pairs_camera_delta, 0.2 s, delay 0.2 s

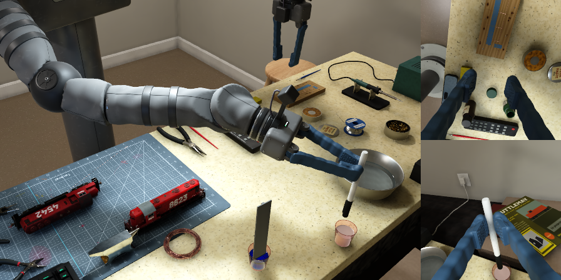R 253 49 722, 88 43 -19, -42 53 -74, 8. L 216 -236 1173, 0 81 58, 66 44 -61, 43. Camera 648, 0 -81 -58

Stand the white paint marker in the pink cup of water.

R: position x=+2 y=+12 z=+7 rotation rx=-0.9 ry=+0.8 rz=-1.1 grip=-2 | L: position x=+0 y=+0 z=+0 rotation rx=+0.0 ry=-0.1 rz=+0.0
